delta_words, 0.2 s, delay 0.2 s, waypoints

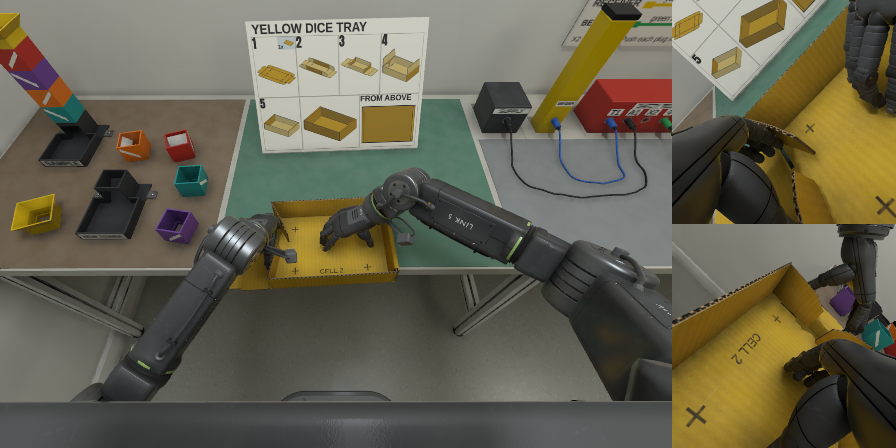R 26 612 336, -2 100 0, -100 -2 -6, 81, tips 13 -11 103, 18 89 104, 3 90 105, -11 90 102, -23 87 86. L -134 593 325, 0 100 0, -3 0 -100, 81, tips 13 10 103, 17 -89 104, 3 -90 106, -11 -90 102, -24 -88 86. Base. Head 0 57. Camera 1425, 0 84 54, 100 0 0

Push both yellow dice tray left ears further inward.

R right 1 down 4 tipright 1t500501501i500500500m499497501r500500500 L right 40 up 1 away 3 tipaway 0t500500500i500499500r500500500 B500500500 E505498
